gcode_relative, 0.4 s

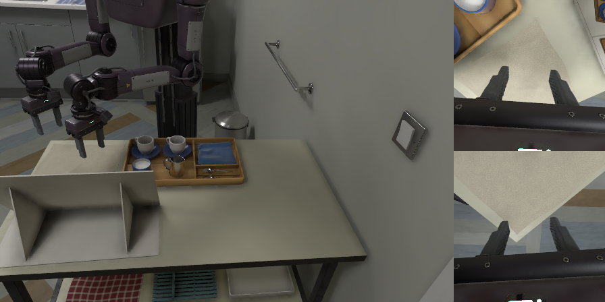R 435 -107 134, 0 0 -100, 100 0 0, 60. L 435 107 135, 0 0 -100, 100 0 0, 60. Base. Camera 943 879 758, -71 -40 -58, -53 85 7

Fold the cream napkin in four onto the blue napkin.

T1 G91 G1 X-0.1 Y-0.1 Z0.0
T2 G91 G1 X0.2 Y0.0 Z-0.1
M100 (base) -0.4 -8.9 -6.9
